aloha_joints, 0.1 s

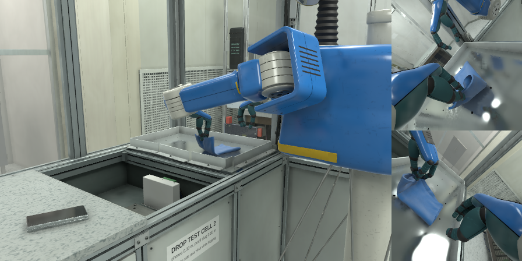R joints 9 20 2 139 9 -109 22, 465 -264 118, 5 -1 -100, 98 -21 5, 30, tips 15 24 124, 21 69 125, 4 70 125. L joints 72 20 -63 61 106 -65 -59, 581 -106 76, -1 -6 -100, 22 97 -6, 0, tips 15 -36 126, 22 -53 126, 1 -50 126. Torso joints 567. Base. Camera -297 1019 418, 62 -75 -21, -77 -63 -1
[1.249, 0.355, -1.105, 1.073, 1.845, -1.128, -1.034, 0.00, 0.015, -0.036, 0.126, 0.022, -0.053, 0.126, 0.001, -0.050, 0.126, 0.159, 0.344, 0.036, 2.427, 0.163, -1.900, 0.391, 0.31, 0.015, 0.024, 0.124, 0.021, 0.069, 0.125, 0.004, 0.070, 0.125, 0.567, 0.000, 0.000, 0.000]

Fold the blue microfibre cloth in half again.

[1.243, 0.362, -1.104, 1.074, 1.845, -1.132, -1.042, 0.00, 0.019, -0.076, 0.106, 0.018, -0.027, 0.114, 0.005, -0.039, 0.119, 0.159, 0.344, 0.036, 2.427, 0.163, -1.900, 0.391, 0.32, 0.015, 0.024, 0.125, 0.021, 0.069, 0.125, 0.004, 0.069, 0.125, 0.567, 0.000, 0.000, 0.000]
